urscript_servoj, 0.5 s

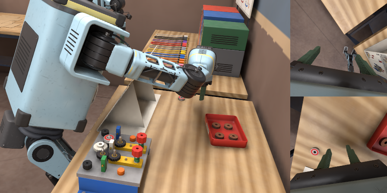R joints 88 18 -66 68 62 -96 44, 592 -138 68, 0 -2 -100, 0 -100 2, 46. L joints 114 75 -86 117 -87 95 -137, 412 381 208, 0 0 -100, 0 -100 0, 110. Torso joints 445. Base. Camera -268 -1039 654, 47 76 -45, 86 -51 6
servoj([1.5407, 0.3124, -1.1573, 1.1885, 1.0871, -1.6798, 0.7746]) # right
rq_move(149) # right
servoj([1.9956, 1.3100, -1.5038, 2.0496, -1.5131, 1.6592, -2.3981]) # left
rq_move(0) # left
set_torso([0.445])
set_base([0.000, 0.000, 0.0000])

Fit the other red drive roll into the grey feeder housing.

servoj([1.5652, 0.0311, -1.1851, 0.9564, 1.0259, -1.6375, 0.7780]) # right
